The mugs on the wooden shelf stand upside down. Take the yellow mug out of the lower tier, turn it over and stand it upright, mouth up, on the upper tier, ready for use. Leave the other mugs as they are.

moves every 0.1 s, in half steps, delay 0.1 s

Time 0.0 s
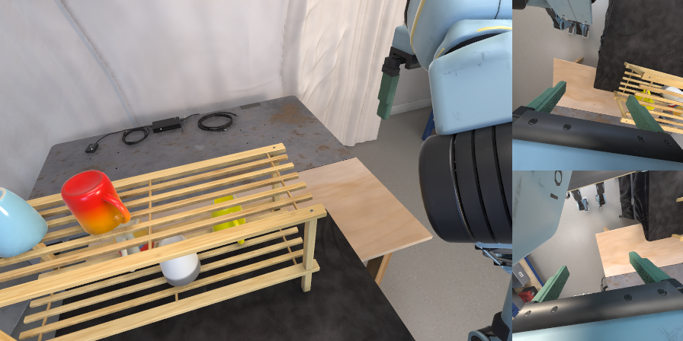C540 R640554396500600500404500471110e707536404 L562563363500600500404500471110e546542296

hold
L480502505504498507500
L445506513509492520500
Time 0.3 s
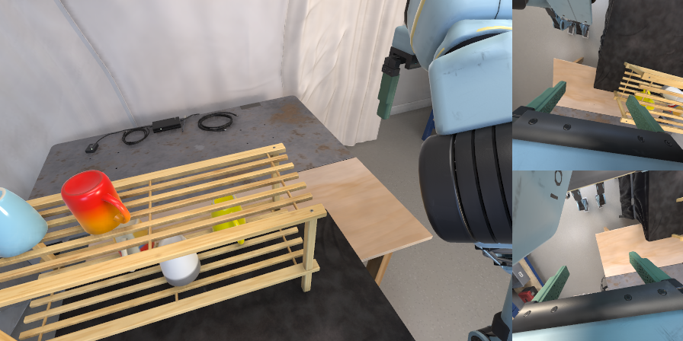C540 R640554396500600500404500471110e707536404 L561563364498600501405498470110e546542296

L415508516512488533500
L392510513513486543500e505504476
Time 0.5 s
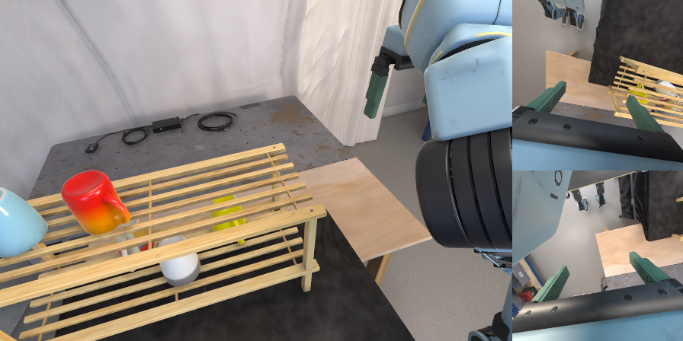C540 R640554396500600500404500471110e707536404 L552564366486599505407489466110e545543295

L380508504513486550500e507506468
L376504492509486557500e511504464
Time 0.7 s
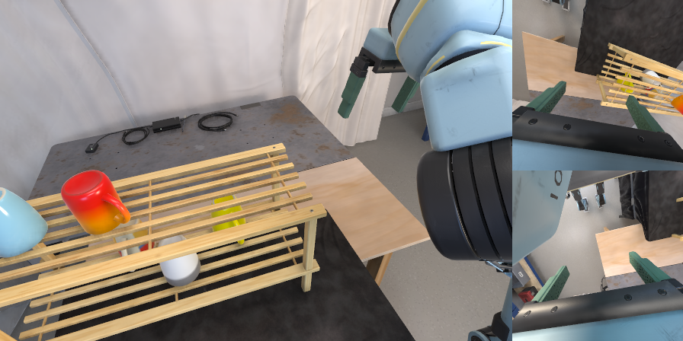C540 R640554396500600500404500471110e707536404 L539565366468595508412474460110e546544292

L376504481504488560500e513506463
L379500470499488563500e506514462
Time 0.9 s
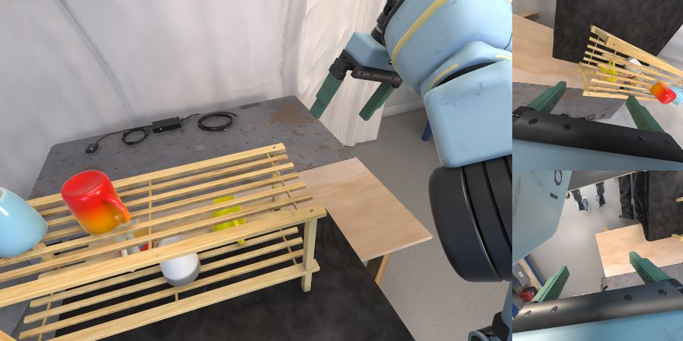C540 R640553396500600500404500471110e707536404 L526566364449585507422457456110e547544288

L387500459493490561500e497524463
L392500451491492561500e495530459
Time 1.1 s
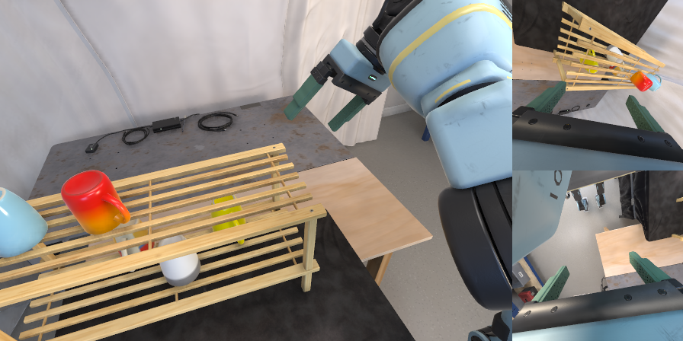C540 R640554396500600500404500471110e707536404 L516566361435575505432443454110e547545286

L397500441486492561500e498534455
L403500435484492560500e505532451
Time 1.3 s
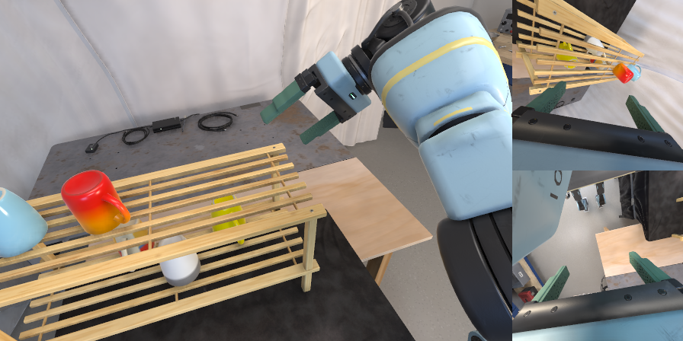C540 R640554396500600500404500471110e707536404 L502566354416555498451425456110e546550279

L412502430481492559500e510534448
L421502425477494557500e514532448
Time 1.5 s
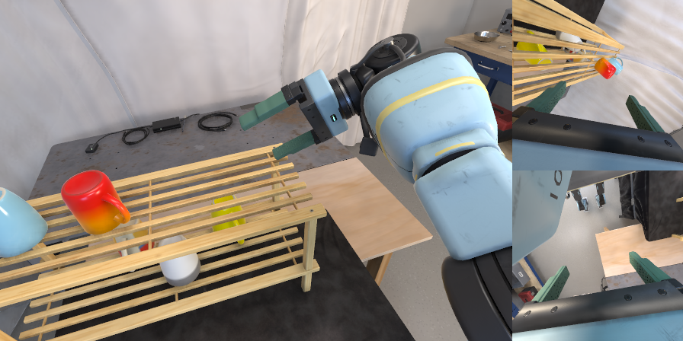C540 R640554396500600500404500471110e707536404 L492566347407535493470413460110e547554274

L429506423473494554500
L437506421472494553500e525524451
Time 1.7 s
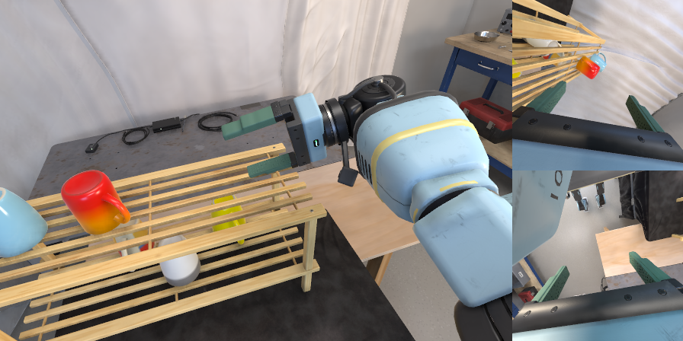C540 R640553396500600500404500471110e707536404 L484566339402515489489406469110e549557268

L445512423471496551500e524526457
L452516424471496546500
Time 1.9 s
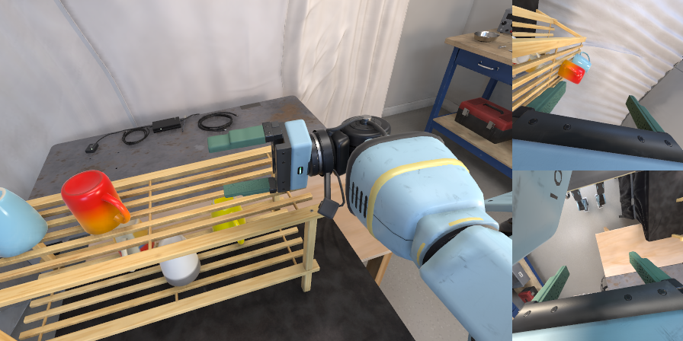C540 R640554396500600500404500471110e707537404 L478568330401495487508403479110e552560264

L461522423468496546500
L469528426467496544500
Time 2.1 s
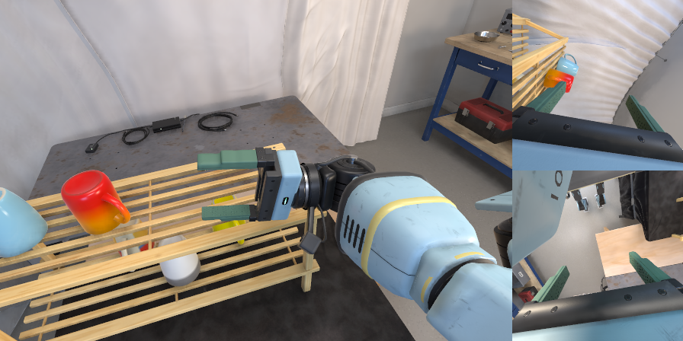C540 R640553396500600500404500471110e707536404 L474570322404477487525404490110e555559261

L476536429464496541500
L482542432460496539500
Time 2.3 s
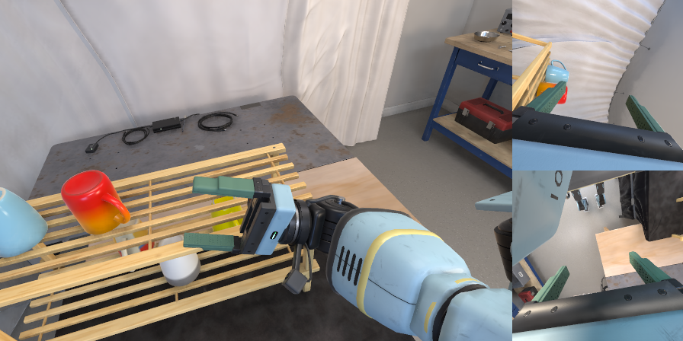C540 R640554396500600500404500471110e707536404 L471574314409460490540408503110e555559261

L491556440455498537500
L503568452450502533500
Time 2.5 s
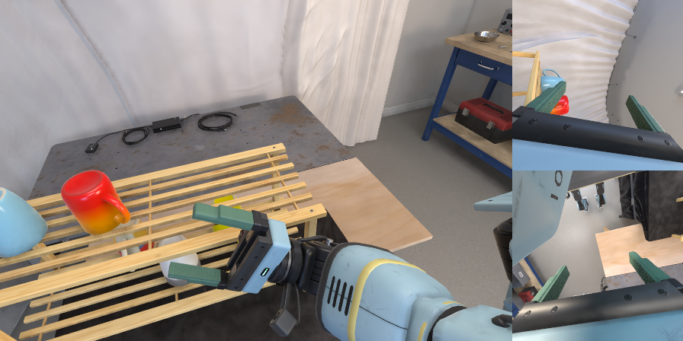C540 R640554396500600500404500471110e707536404 L470579307415447498552417519110e553559262

L514580469445504529500
L524588486439506523500
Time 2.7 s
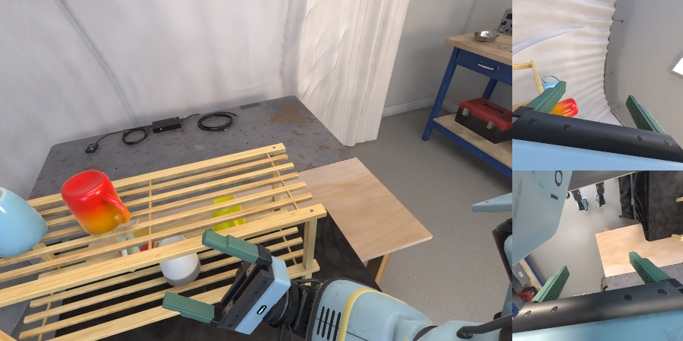C540 R640554396500600500404500471110e707536404 L472588304422439511561428534110e549561265

L532594507438510517500e463530516
L535594526438514512500e478540494
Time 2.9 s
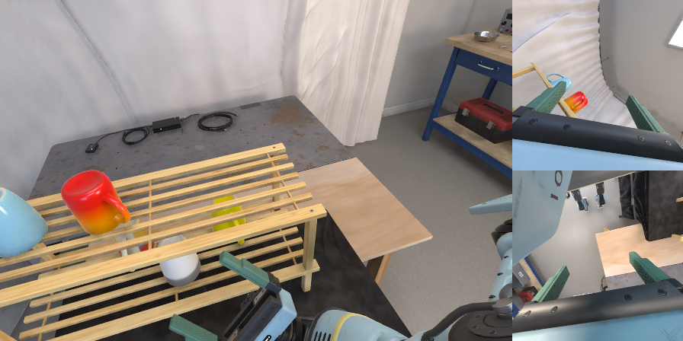C540 R640554396500600500404500471110e707536404 L475598304427438529567442547110e545564268

L536594544438516508500e488538486
L535592558437516506500e487524501
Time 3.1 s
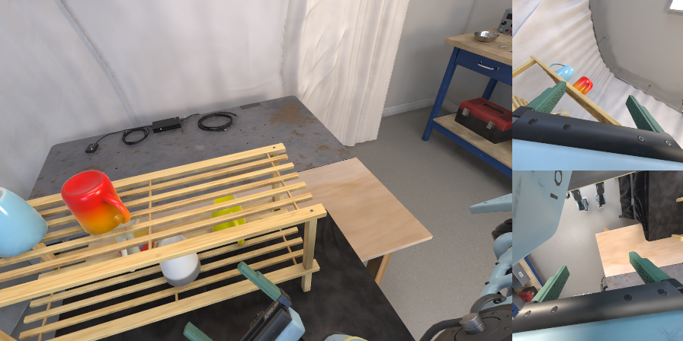C540 R640553396500600500404500471110e707536404 L479609308431445547572456554110e543568266

L533588573439520502500e477508525
L531584586440524500500e473494538
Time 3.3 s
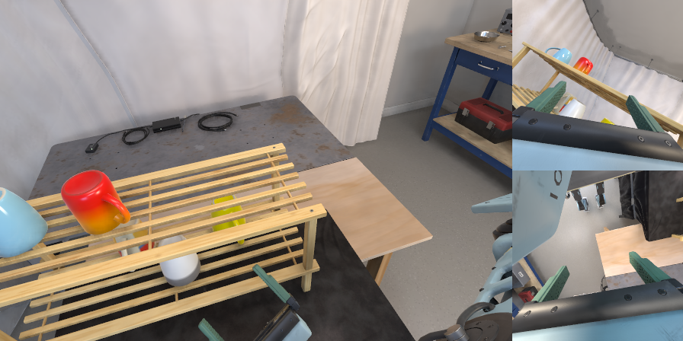C540 R640554396500600500404500471110e707537404 L483618316436457563576471557110e541569269

L524576595443524500500e474490543
L518568600445526501500e474488547
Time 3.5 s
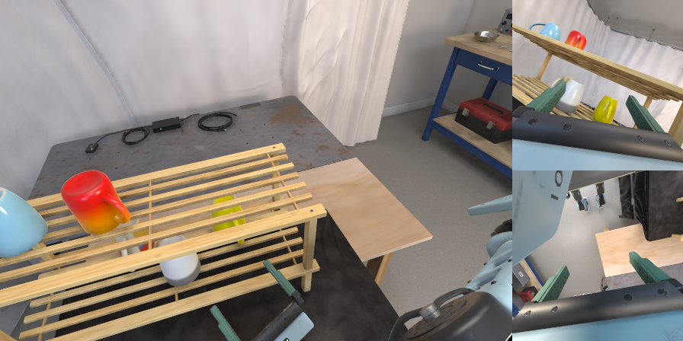C540 R640553396500600500404500471110e707536404 L486627326442472577582483555110e538569273

L507554597454524501500
L497540592463522500500
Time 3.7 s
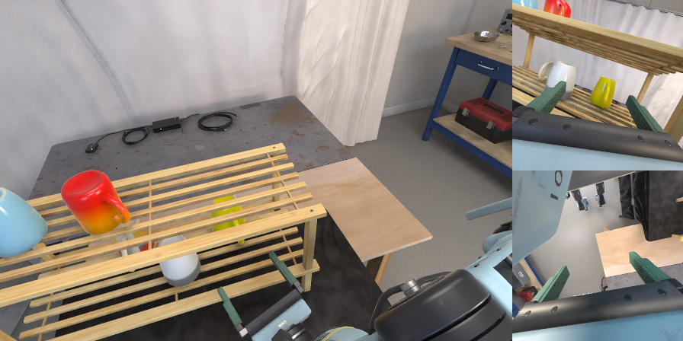C540 R640553396500600500404500471110e707536404 L487632334448483584586491551110e536568276

L491526577472518500500
L486512561481512499500
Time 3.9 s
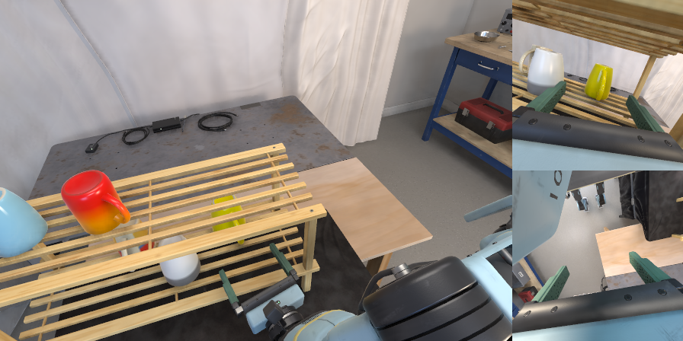C540 R640554396500600500404500471110e707536404 L486636345456495590590498544110e534567280

L489504541490506499500
hold
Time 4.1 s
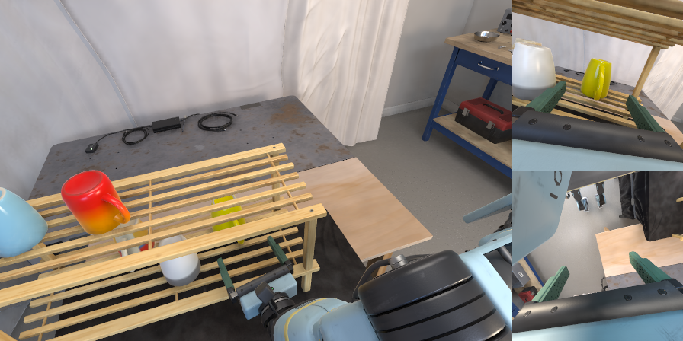C540 R640554396500600500404500471110e707536404 L484637350459499591591500541110e534567281

hold
hold
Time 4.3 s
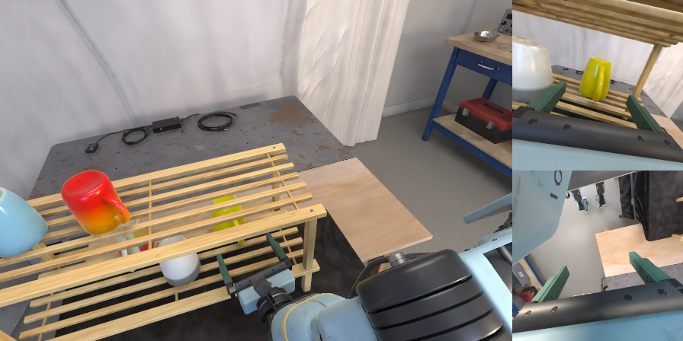C540 R640554396500600500404500471110e707536404 L484637350459500591591500541110e533567281

hold
L487504526
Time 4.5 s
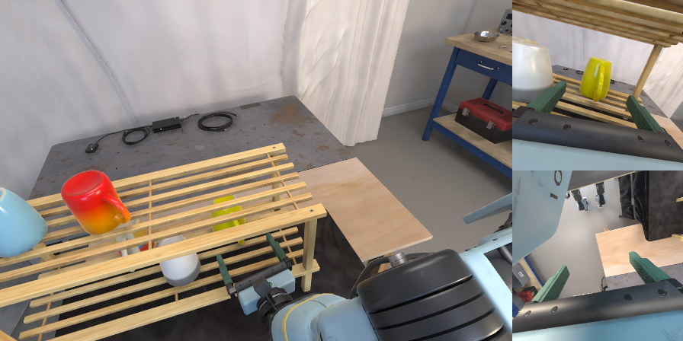C540 R640554396500600500404500471110e707536404 L484637350459500591591500541110e534567281

L472506553
L463506572
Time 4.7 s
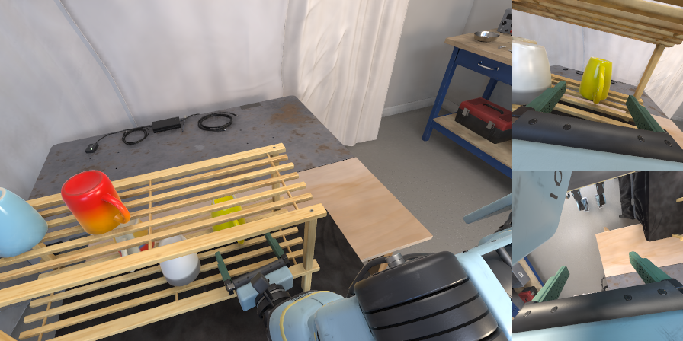C540 R640554396500600500404500471110e707536404 L482638356459499591591500541110e532570282

L463502576
L468500569
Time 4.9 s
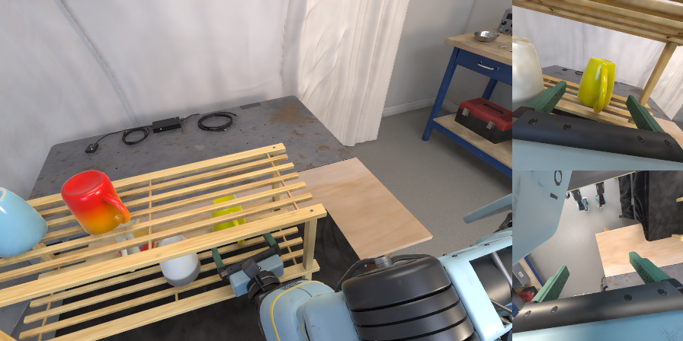C540 R640554396500600500404500471110e707536404 L477638364459499591591500541110e529574284

L476498555
L482498540
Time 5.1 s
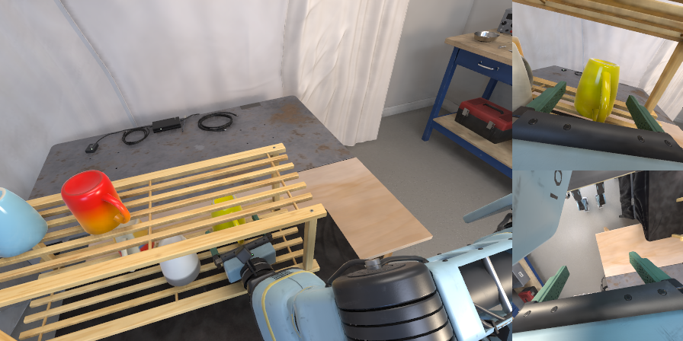C540 R640554396500600500404500471110e707536404 L475638371459499591591500541110e528577285

L487500530
L491500521
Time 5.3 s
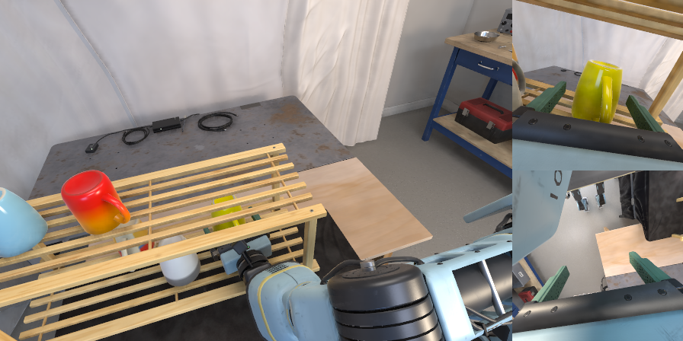C540 R640554396500600500404500471110e707536404 L473638373459499591591500541110e527578286

L494500513
L497500506
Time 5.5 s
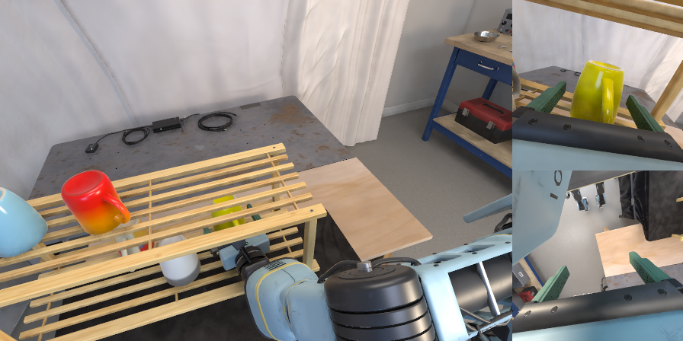C540 R640554396500600500404500471110e707536404 L472638376459499591591500541110e526579287

hold
hold
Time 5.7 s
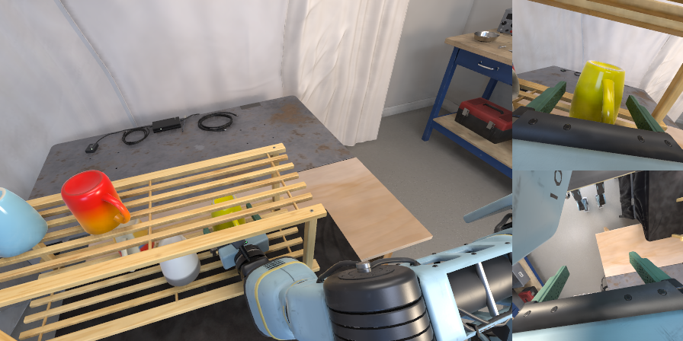C540 R640554396500600500404500471110e707536404 L472638376459499591591500541110e526580287

L500500500499500498460
L500500500499500498460
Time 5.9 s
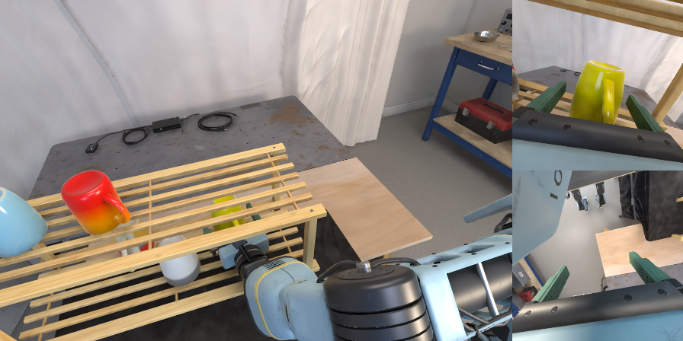C540 R640554396500600500404500471110e707536404 L472638376459500591591500541105e526580287

L500500500500500500460
L500500500500500500460
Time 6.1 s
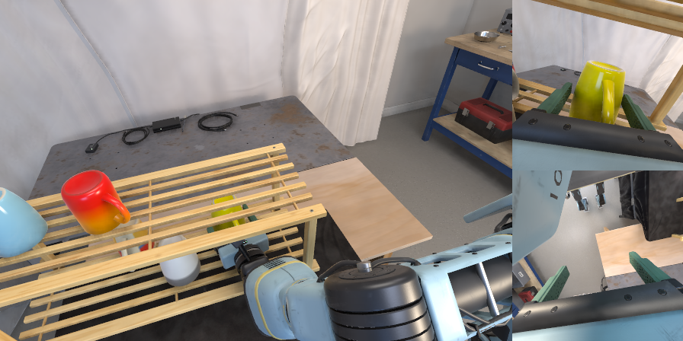C540 R640554396500600500404500471110e707536404 L472638376459500591591500541083e526579287

L500500500500500500490
L500500500500500500490
L500498500500500500490
L500492500
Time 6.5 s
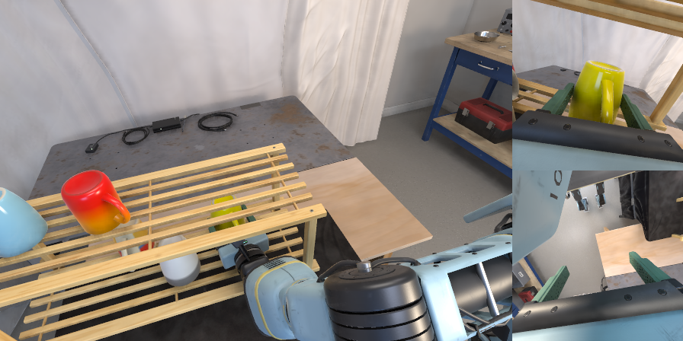C540 R640554396500600500404500471110e707536404 L472638376459500591591500541083e526579287

L500484500
L500484500
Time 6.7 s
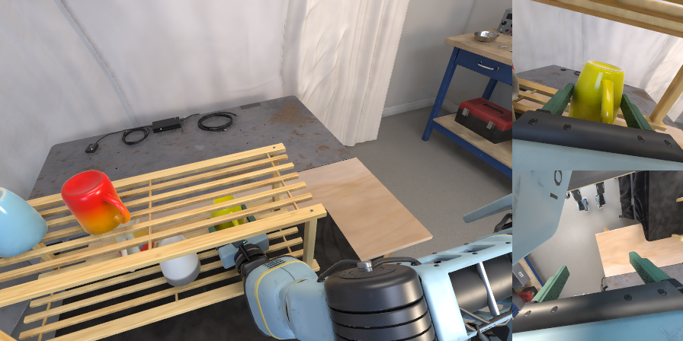C540 R640554396500600500404500471110e707536404 L472637376459500591591500541083e527578286

hold
hold
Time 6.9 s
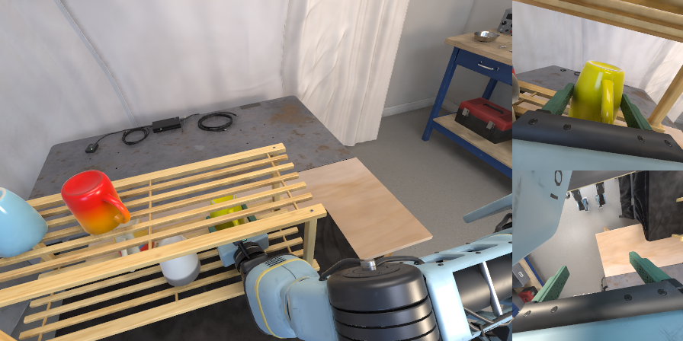C540 R640554396500600500404500471110e707536404 L472636376459500591591500541083e527578286

L500498500
L501498495
L514498469
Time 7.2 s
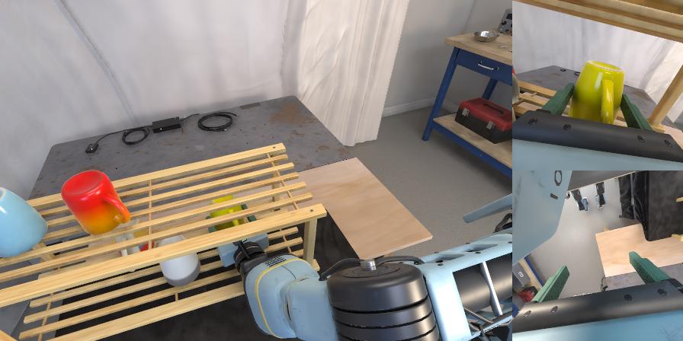C540 R640554396500600500404500471110e707536404 L472636376459500591591500541083e527578286

L528498440
L539498415
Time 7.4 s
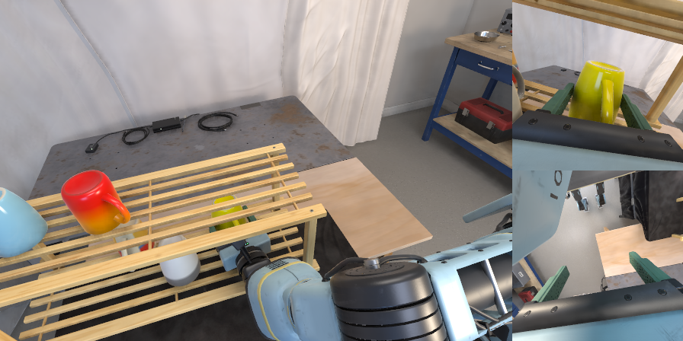C540 R640554396500600500404500471110e707536404 L475636369459500591591500541083e529574285

L547500400
L550500389
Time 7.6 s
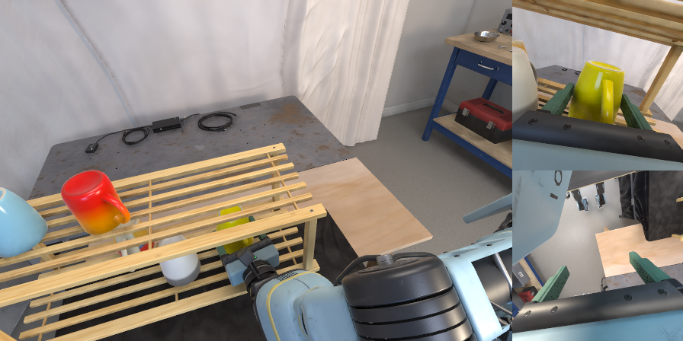C540 R640554396500600500404500471110e707536404 L480636359458500591591500542083e532569283

L551500388500502504500
L548496390496504514500
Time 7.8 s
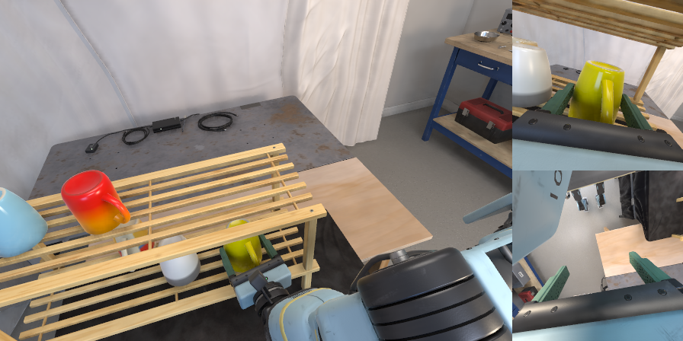C540 R640554396500600500404500471110e707536404 L485636346459500591591501541083e535565281

L542490396490504527500
L529474410484506544500e525476483
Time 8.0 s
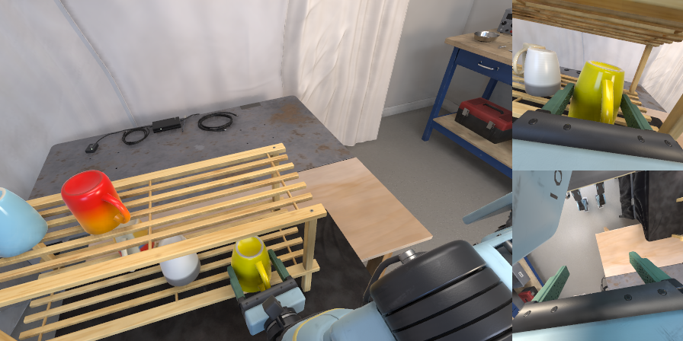C540 R640554396500600500404500471110e707536404 L490635335460500592591510540083e537562280

L517460424480510558500
L503448436482512565500
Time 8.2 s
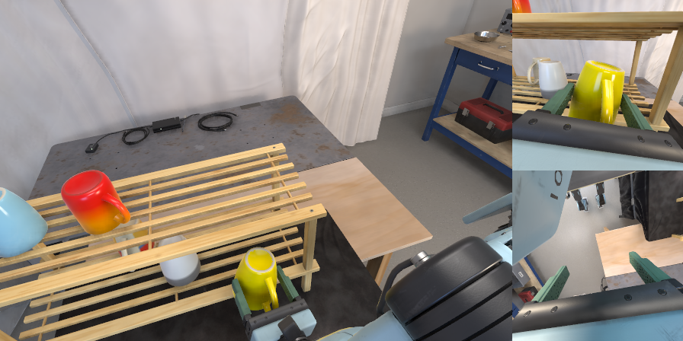C540 R640554396500600500404500471110e707537404 L492631327464499593588532535083e540559278

L493440444484510569500
L488436454486508568500
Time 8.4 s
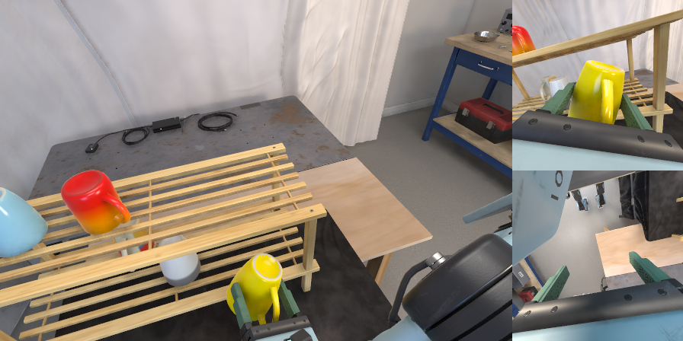C540 R640554396500600500404500471110e707536404 L491625320469496595578555528083e542558276

L483432462488508569500
L480430470491506569500
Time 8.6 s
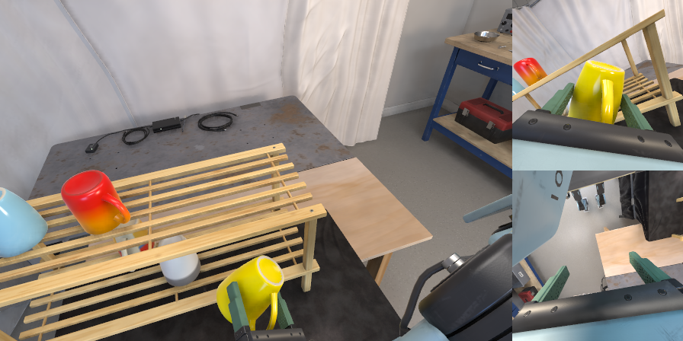C540 R640554396500600500404500471110e707536404 L490617316474493596562575523083e544556275

L477432476492504567500
L477434483492504567500
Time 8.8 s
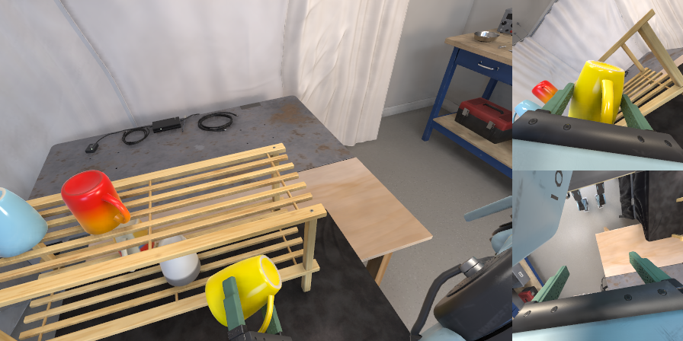C540 R640554396500600500404500471110e707537404 L487610313478490597542589519083e546555273

L476434491491504569500
L477438497491502569500
